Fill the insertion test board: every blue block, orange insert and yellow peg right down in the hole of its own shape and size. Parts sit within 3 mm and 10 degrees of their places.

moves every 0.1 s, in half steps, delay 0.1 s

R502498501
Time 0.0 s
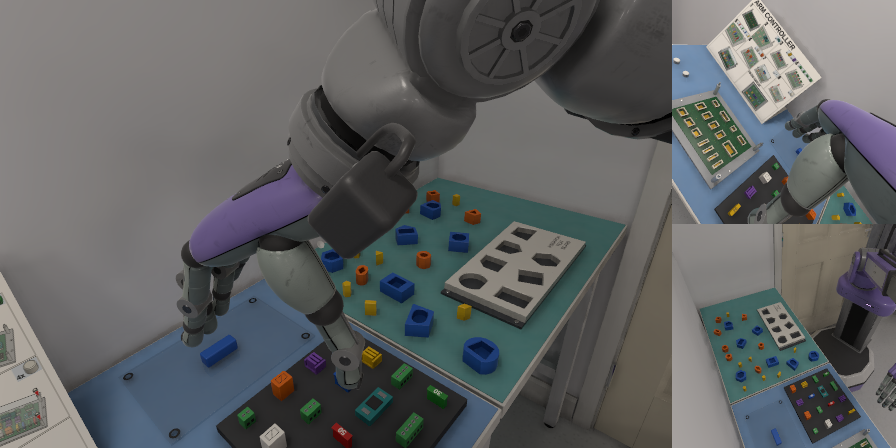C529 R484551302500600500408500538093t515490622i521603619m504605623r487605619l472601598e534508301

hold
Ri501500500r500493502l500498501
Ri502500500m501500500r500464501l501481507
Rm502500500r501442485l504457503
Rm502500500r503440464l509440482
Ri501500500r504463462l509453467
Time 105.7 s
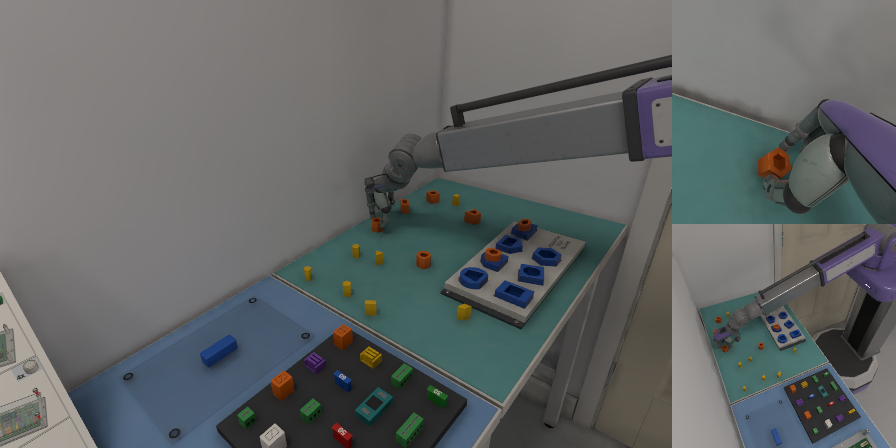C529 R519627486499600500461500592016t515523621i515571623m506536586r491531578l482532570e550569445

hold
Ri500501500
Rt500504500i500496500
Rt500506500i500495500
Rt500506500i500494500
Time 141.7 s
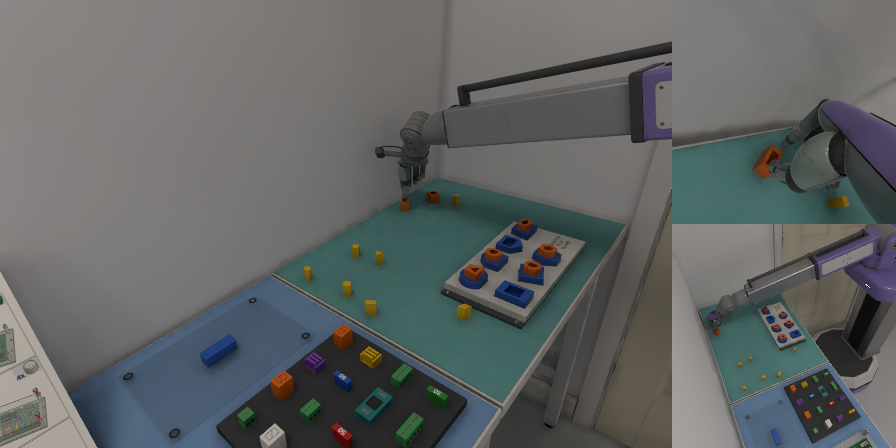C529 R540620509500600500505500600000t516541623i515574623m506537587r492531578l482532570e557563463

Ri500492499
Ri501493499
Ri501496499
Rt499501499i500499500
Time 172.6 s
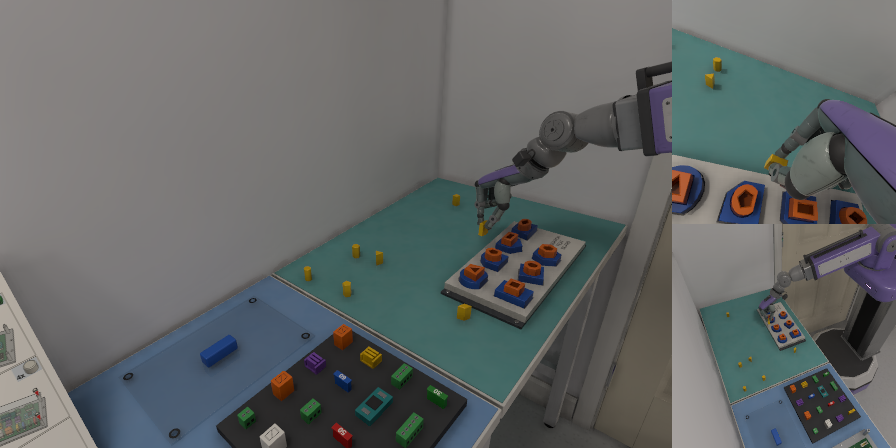C529 R577611448483596479444508583000t515538622i517556621m507533570r492529564l483530556e617552417

R561510512499486497500
R534518508499492497500
R513514504
R504506502
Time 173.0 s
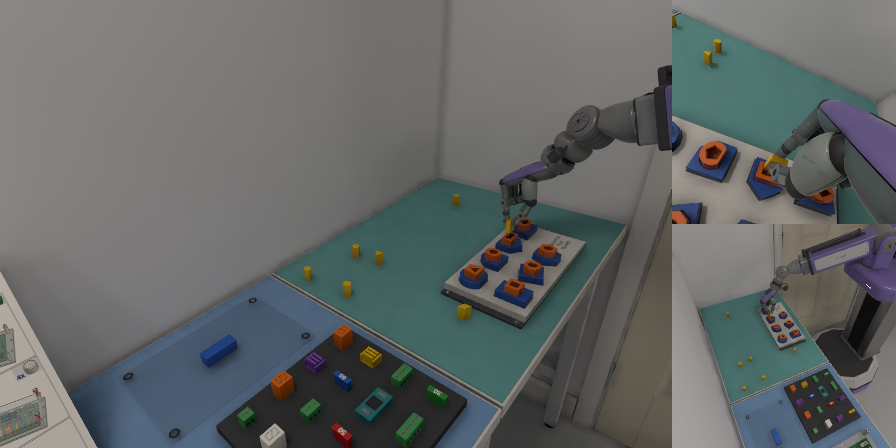C529 R588613450486596477438510577000t515538622i517556621m507533570r492529564l483530556e624554421

hold
hold
hold
R499500497502498501500
R498502495504496502500
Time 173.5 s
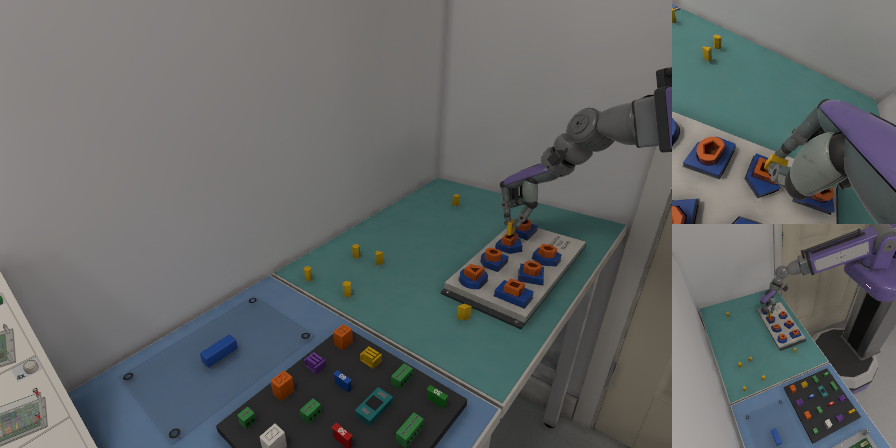C529 R588614450486596477438510577000t515538622i517556621m507533570r492529564l483530556e624554421

R498506495504496502500
R502508496t504517493
R501512498
R500512500
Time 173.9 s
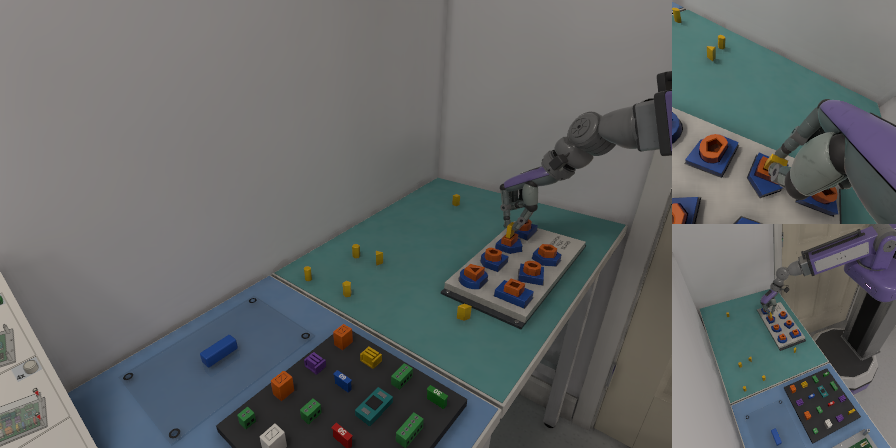C529 R588616450486597478436508576000t516538622i517556621m507533570r492529564l483530556e624556420

R501512498
R503512499
R503508499
hold
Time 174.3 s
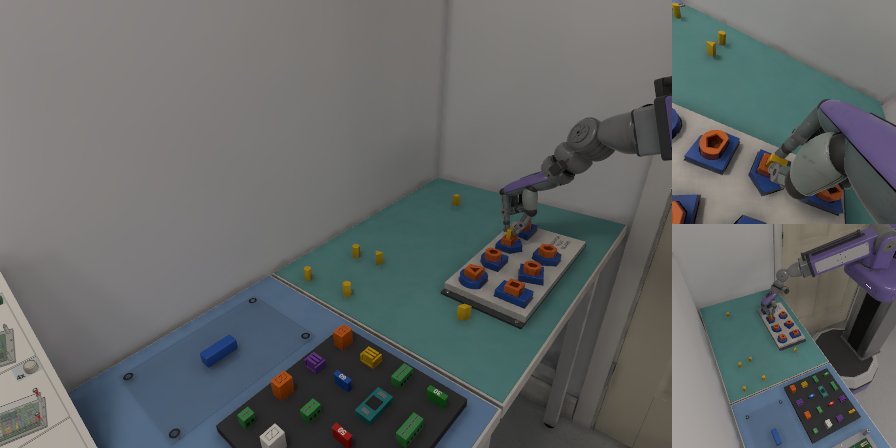C529 R588618450486597478436508576000t516538622i517556621m507533570r492529564l483530556e624558420

hold
R501500498t503513495i501491497r500500499l500500501
Rt501504498i500497499l500500501
Rt500499500i500501500r499500500l501500500
R502498501r499500500l501500500
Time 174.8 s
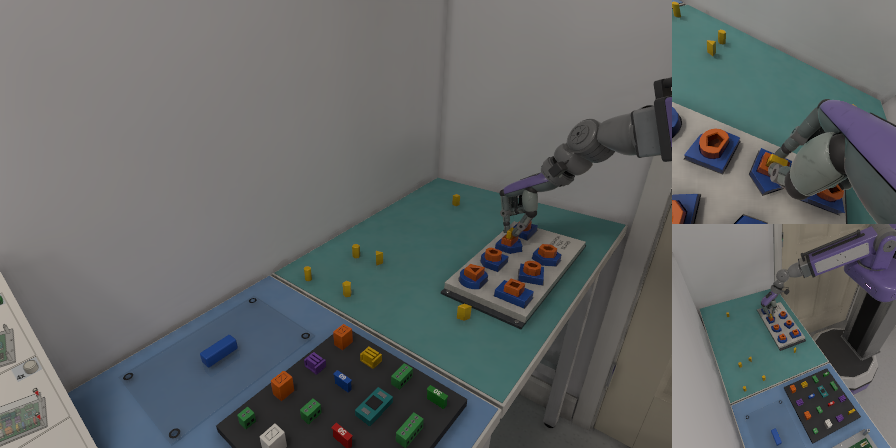C529 R588618449486597478436508576000t515537622i517557621m507533570r492529564l483530556e624558420

R500496500r500500499
R500492500t500499500i500501500r500500499
R498478499t501497500i500502501
R491464500t500493499i499507501m500500505r500500503l500500503
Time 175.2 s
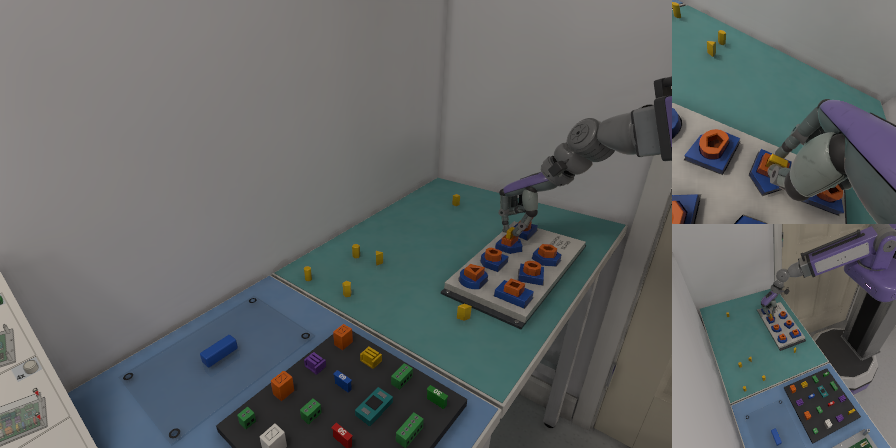C529 R588618449486597478436508576000t515536622i517559621m507533570r492528564l483530556e624558420

R462466501503506499500t500491499i498509501m499501510r500501506l500501509
R428478505504510497500t499492500i498509501m499502511l500500507
R400492504504516496500i499505500m499503510r499502509l500501509
R388498505507518495500m500502507l500501506
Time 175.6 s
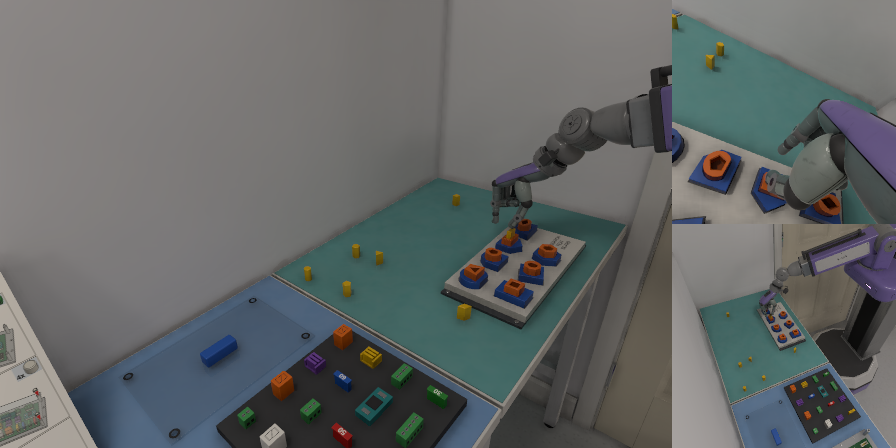C529 R581612450486597480439508579008t515527621i515568623m506534579r492529570l482530562e618553419

R386500504509520496500m500501503r499502506l500502505
R390498505509522496500m500501502l500501502
R392498506507524495500l500501502
R391498508508524493500l500501502
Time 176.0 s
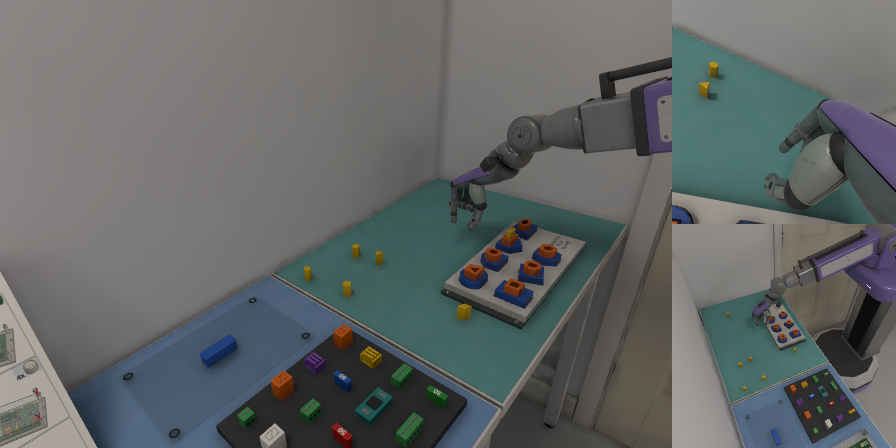C529 R556612451489599487452506587013t515525622i515570623m506536586r491531578l482532569e590553416

R392500511508524493500
R396500511508524493500
R393498509508522493500
R385496507508522493500
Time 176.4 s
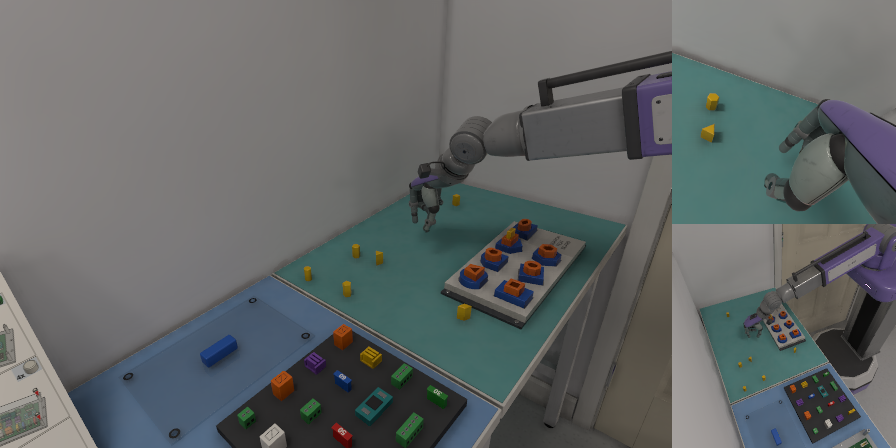C529 R537612453492599493465504594013t515525622i515570623m506536586r491532578l481533570e571554416

R384500505505522494500
R388506505505520494500
R406520505504516493500
R428532505503514495500
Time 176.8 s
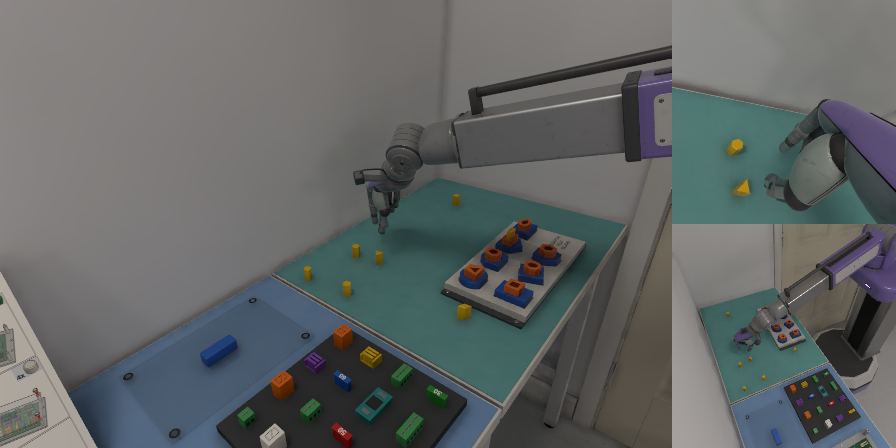C529 R511613454498600498481501598013t515525622i515570623m506536586r491532578l481533570e539557415

R458538504502510496500
R484534501503506499500
R500520500
hold
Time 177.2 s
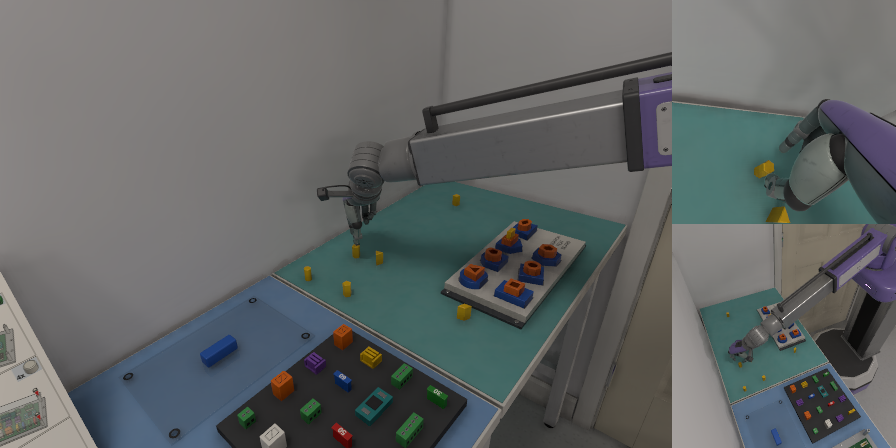C529 R503620455500600500487500599013t515525622i515570623m506536586r491532578l481533570e531563415

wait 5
R503496499
hold
hold
hold
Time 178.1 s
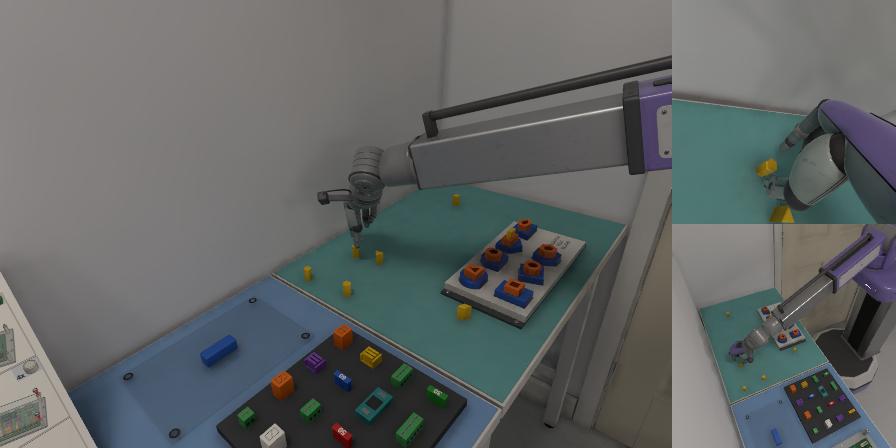C529 R504621455500600500487500599013t515525622i515570623m506536586r491532578l481533570e531563415

R503512504t500504500
R504526506i500498500
R505530507
R504522504
R504512502i500501500
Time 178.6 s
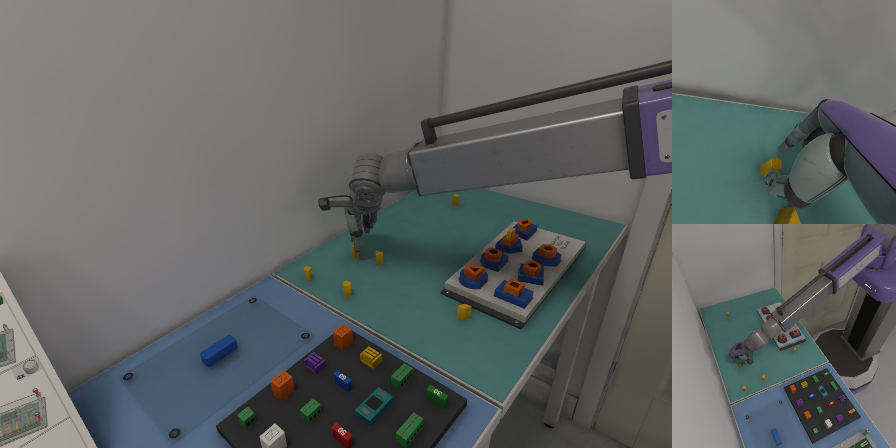C529 R504625456500600500487500599008t515529622i515568623m506536586r491532578l481533570e531568416

Rt500505499i500497500m500499499r500499498l501500500
Rt500501500i500501500m500500501r500500499l501500501
Rt500499500i500498500m500500501
hold
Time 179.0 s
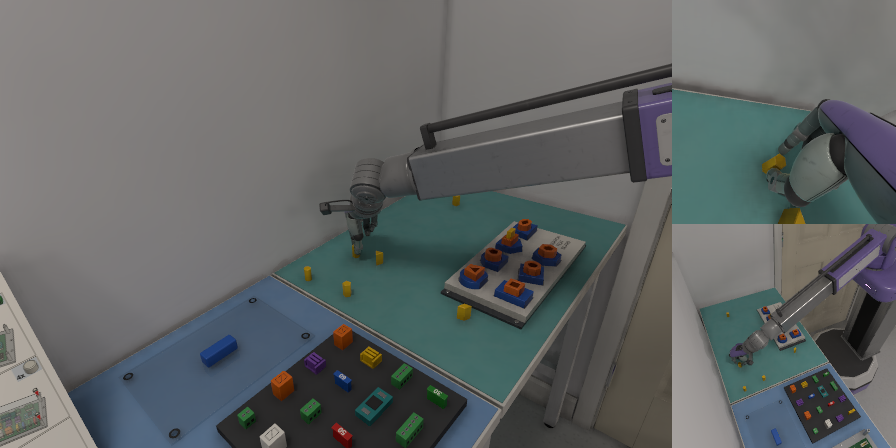C529 R504627456500600500487500599005t515531622i515567623m506536586r491531578l482532570e531569416

Rt500502500i500496499
Rt500504500i500495499
Rt500504500i500497500
Rt500504500i500501500
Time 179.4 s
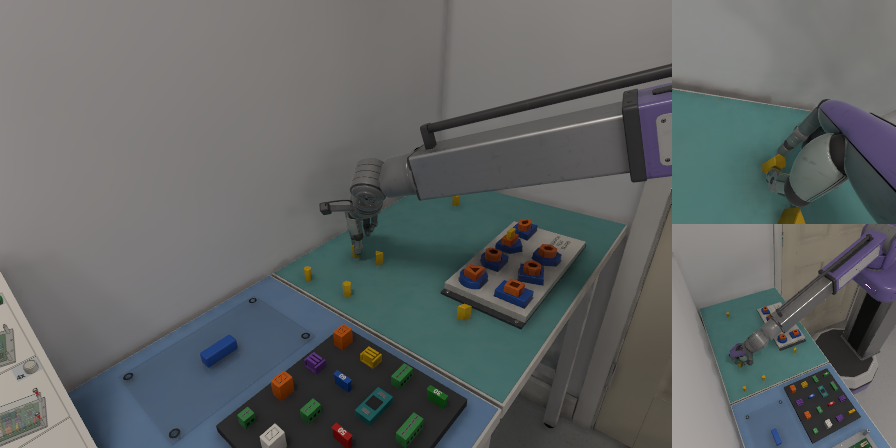C529 R504627456500600500487500599003t515532622i516564622m506536587r491532578l482532570e531569416

Rt500504500i500501500
Rt500504500i500498500
Rt500499500i500498500
Rt500502499i500499500m500500499
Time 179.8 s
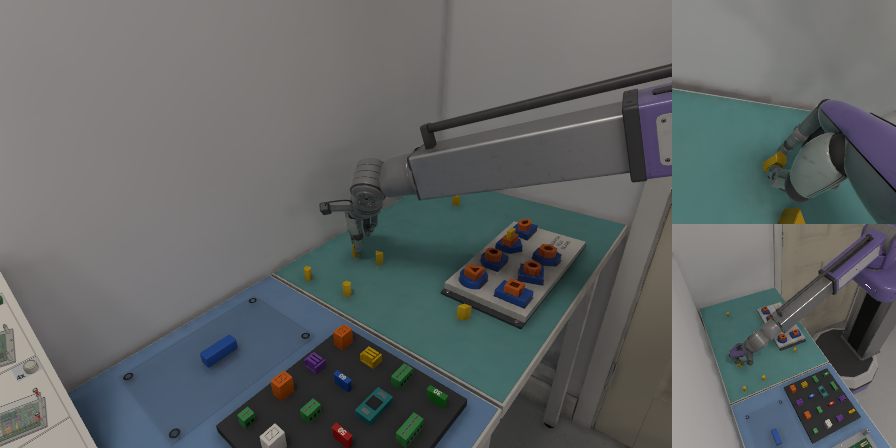C529 R504627456500600500487500599000t515535622i516564622m506536587r491532578l482532570e531568416

Rt501509497i501495499m500499497r500499496l501500498
Rt502515494i502489497m500498496l501499496
Ri502488497m500498496r501499496l502499496
R502496501i502487497m500498496r500499496l502499496
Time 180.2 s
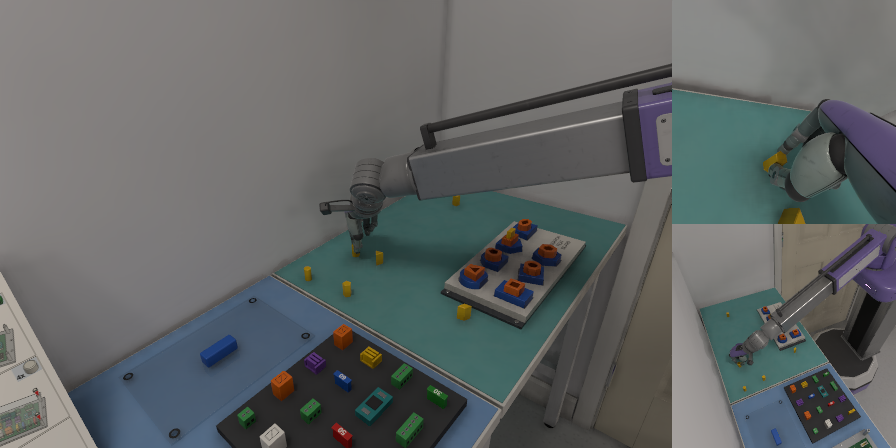C529 R504627456500600500487500599000t515538621i516563622m506535584r491531576l482532567e531569416

R502488501t501511496m500498496r500499496l502500496
R503476499m500499496r500499496l501499496
R503466499m501499496r500499496l501499496
R504462500m501499496r500499496l500499496
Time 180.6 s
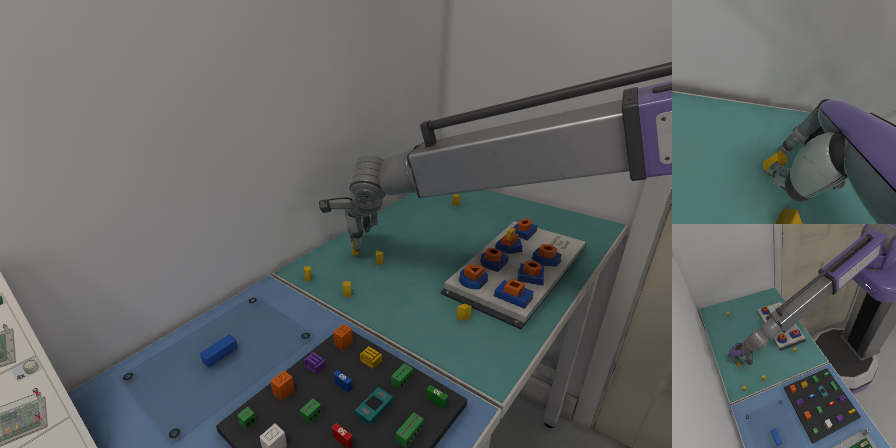C529 R504624456500600500487500599000t515537621i516563622m506533579r492530572l484531562e531565416

R504472502m500499496r500499496
Rm500499496r500499496l500501498
Rm500499496r500500496
hold
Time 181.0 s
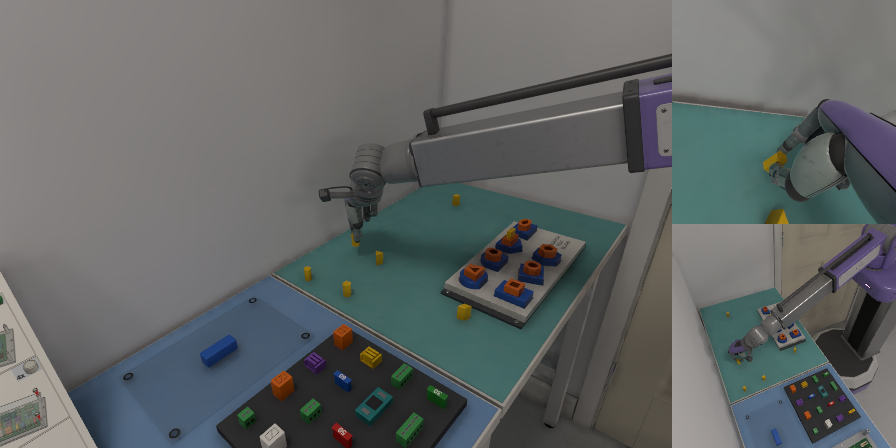C529 R504620456500600500487500599000t515537621i516563622m507532573r492529567l483531557e532563416

Rm500500497r500500496l500500499
R505488498500504500500
R510470498500508500500
R529456492500516500500
R556452486500524500500
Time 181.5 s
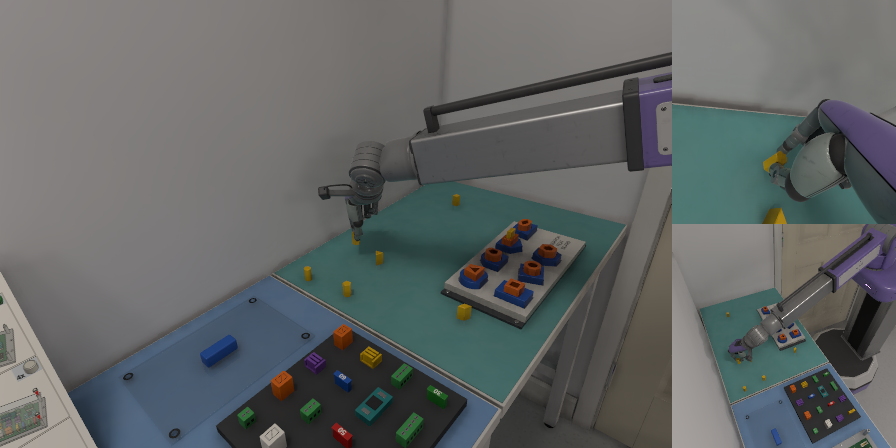C529 R505617456500600500491500600000t515537621i516563622m507532571r492529564l483531556e532559415

R582460479502532501500
R598476478503538499500
R608488476503542499500
R611494475503546499500
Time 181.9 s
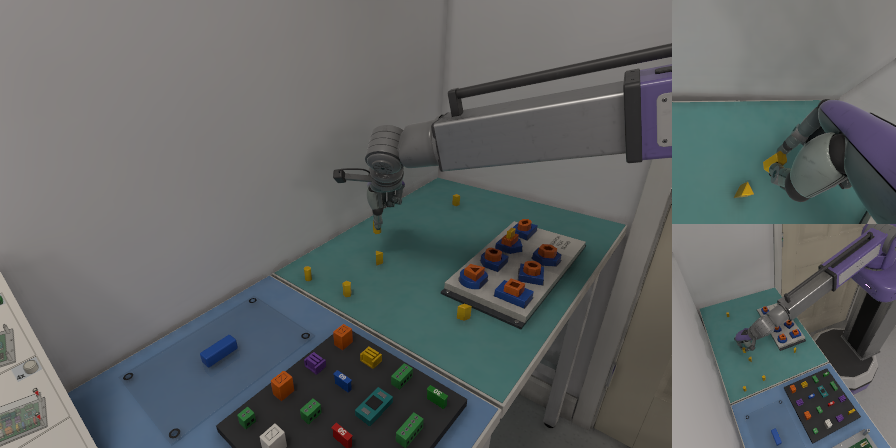C529 R519610452499600501510499599000t515537621i516563622m507532571r492529564l483531556e540554411

R613498471501550498500
R609502470502550496500
R610504472502552496500
R610502477502552496500
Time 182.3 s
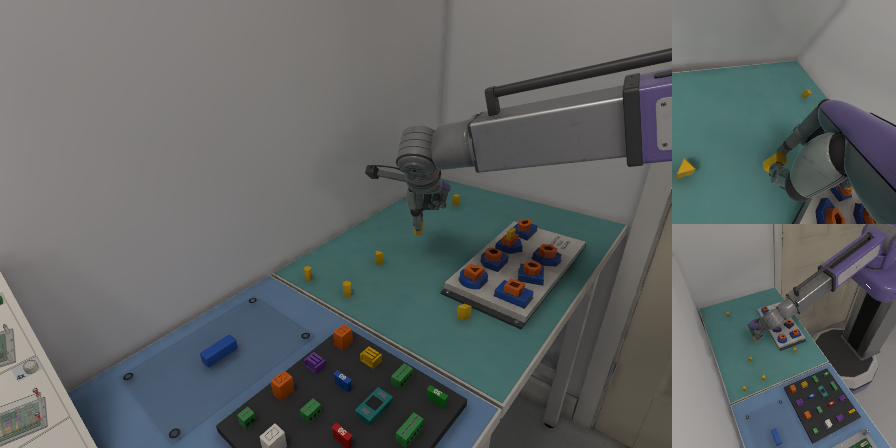C529 R543610446500600503545497589000t515537621i516563622m507532571r492529564l483531556e555554405

R612502478501554498500
R614502477502554496500
R615502475502552496500
R615502475502548496500t502511496m500501499
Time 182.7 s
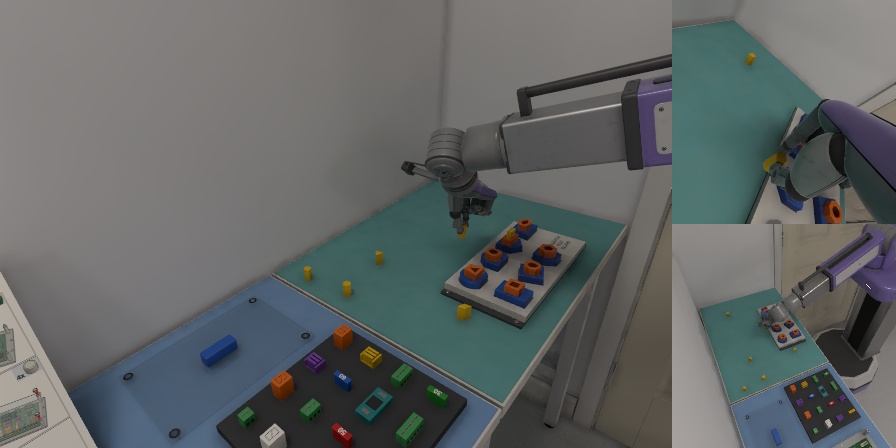C529 R562611442502600504571496570000t515537621i516563622m507532571r492529564l483531556e563554404

R616502473499546497500
R614500474499546497500
R608498476500542496500
R598500478500534496500
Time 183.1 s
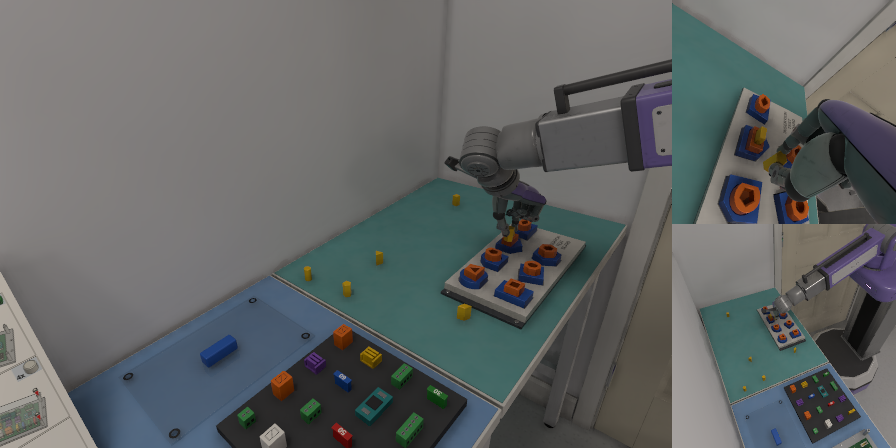C529 R587611436504600504591494541000t515537621i516563622m507533570r492529564l483531556e581554405

R575506484499524497500
R547516492499516497500
R523516498
R509510500500504500500
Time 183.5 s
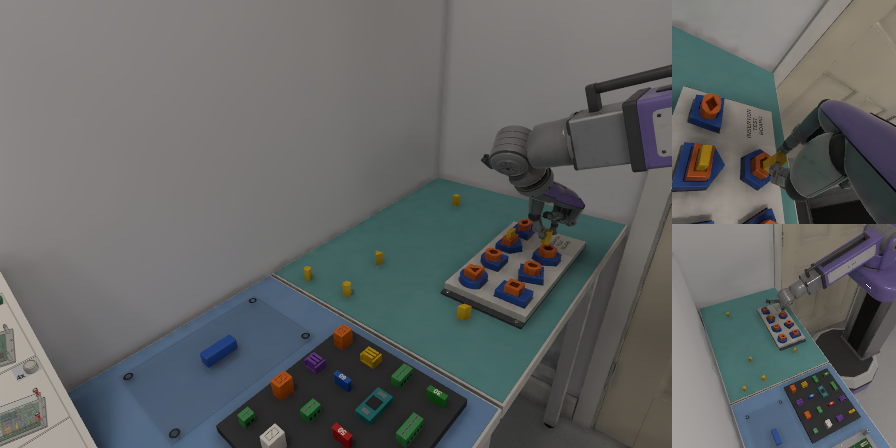C529 R600612433506600503596493527000t515537621i516563622m507533570r492529564l483531556e588555405

hold
hold
R502498501
hold
R503500504499498497500
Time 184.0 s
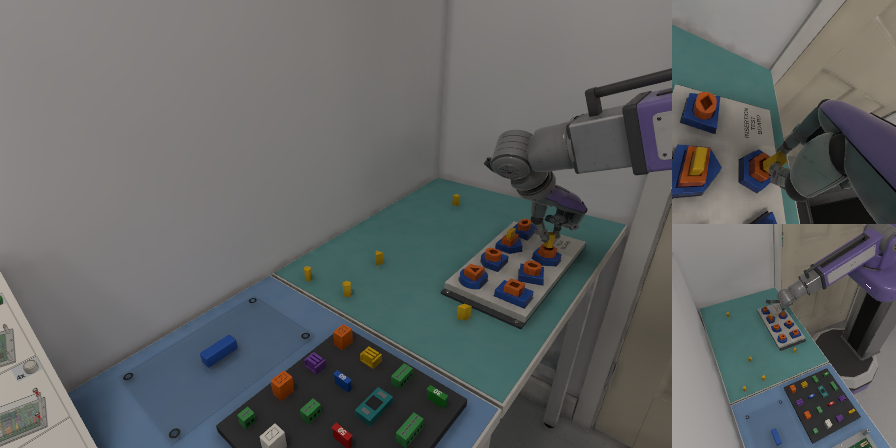C529 R601614433506600503596493525000t515537621i516563622m507533570r492529564l483531556e589556405

R504500506498498495500
R504502506
hold
R504504502
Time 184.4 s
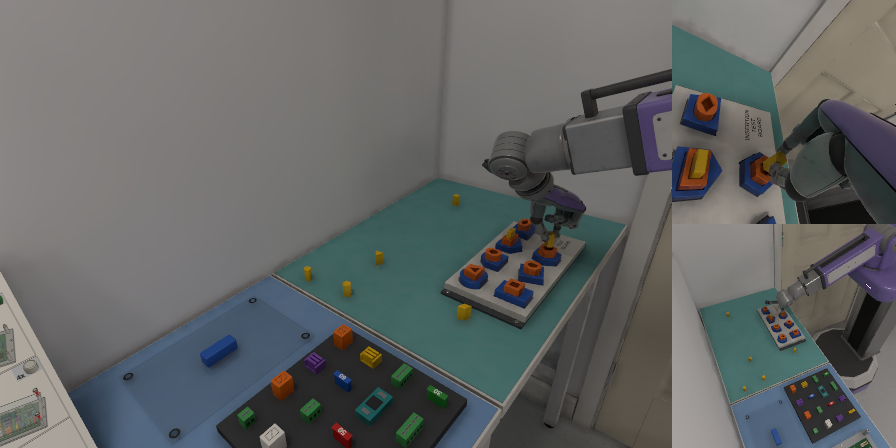C529 R601614434509600502596491526000t515537621i516563622m507533570r492529564l483531556e588557406

R504506500
R504510500
R503514499
R502514501
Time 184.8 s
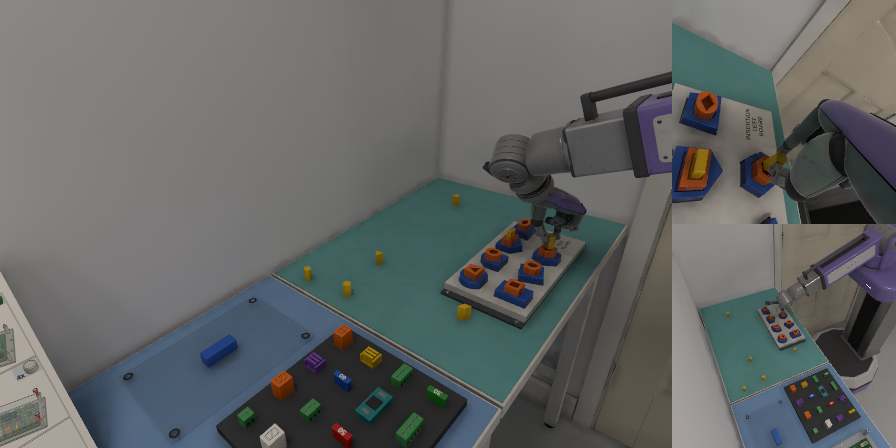C529 R602615434509600502596491526000t515537621i516563622m507533570r492529564l483531556e588558407

R501516503
R501510503
hold
Rt503513495i501486496
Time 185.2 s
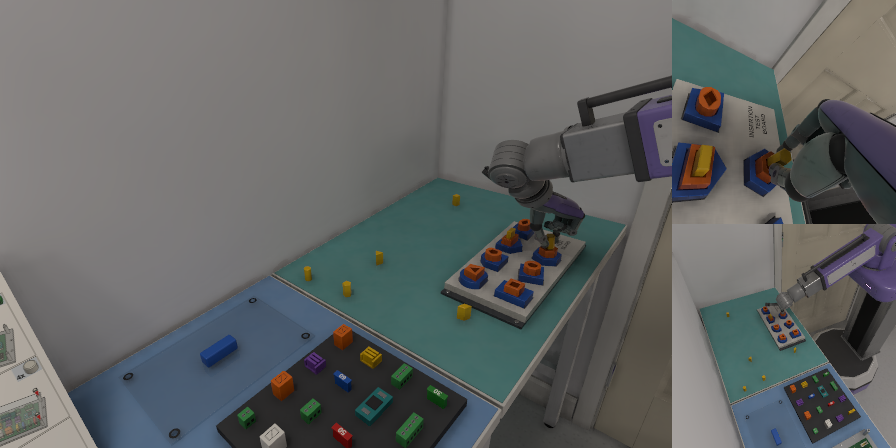C529 R602618434509600502596491526000t515537621i516562622m507533570r492529564l483531556e588561407

hold
hold
hold
hold
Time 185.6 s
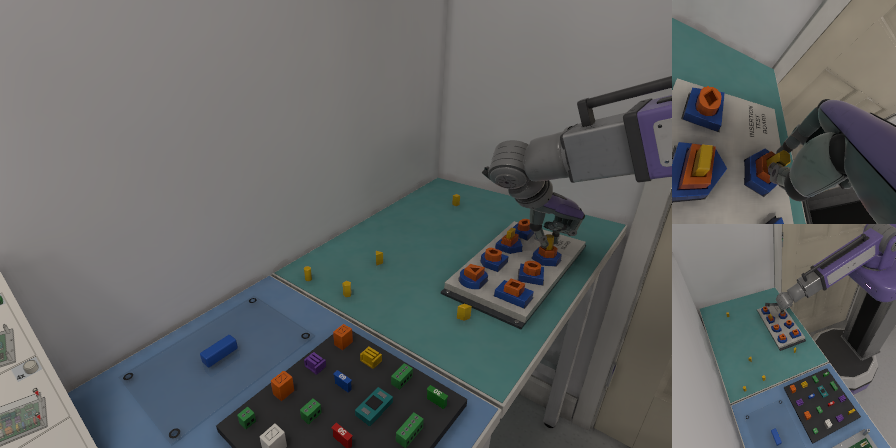C529 R602618434509600502596491526000t516538621i516560622m507533570r492529564l483531556e588561407

R500500500
hold
hold
hold
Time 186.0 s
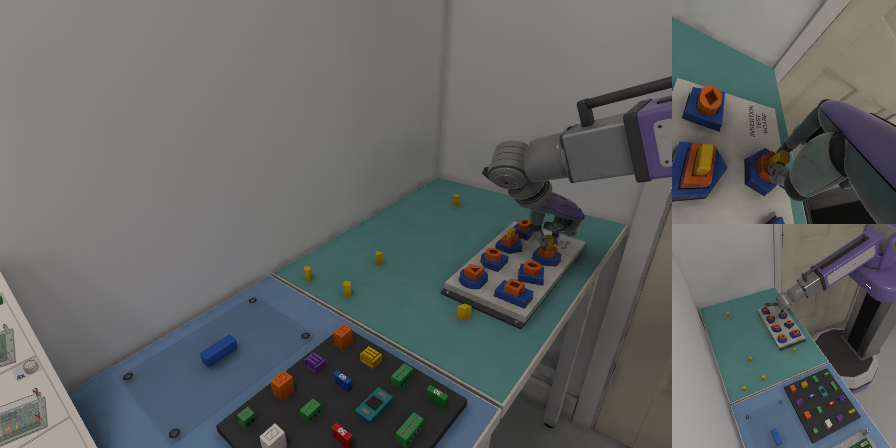C529 R601618434509600502596491526000t517538621i516560622m507533570r492529564l483531556e588561407

Rt501513496i502488497
hold
R500494500
R501484498
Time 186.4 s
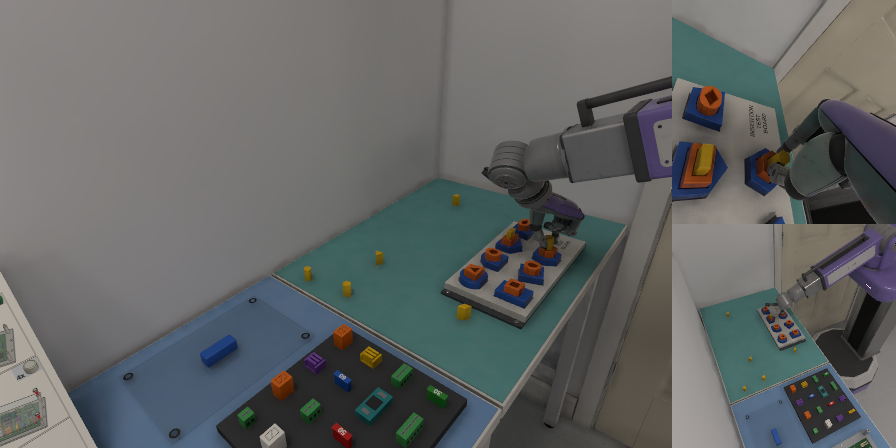C529 R601618434509600502596491526000t516537622i516561622m507533570r492529564l483531556e588561407

R501476498t501515494
R501474498
R500482500
R500490500
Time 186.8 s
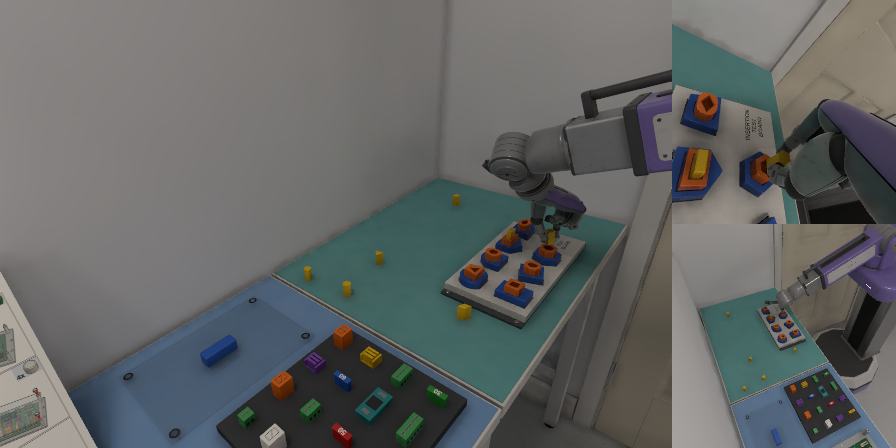C529 R601614434508600502596491526000t516536622i516561622m507533570r492529564l483531556e588558406

R502496501
hold
hold
R506500501501498516500
R510502503502496528500
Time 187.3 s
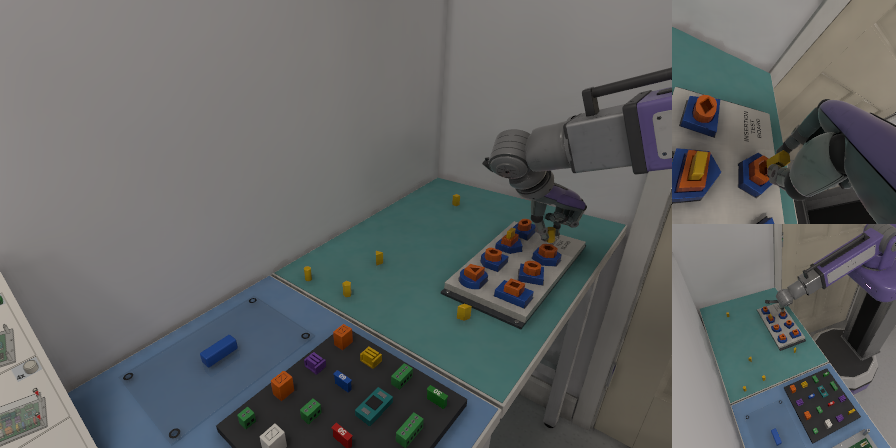C529 R601613434509600502596491526000t516536622i516561622m507533570r492529564l483531556e588557406

R511502501502498523500
R506506501
R502516501
R500526500
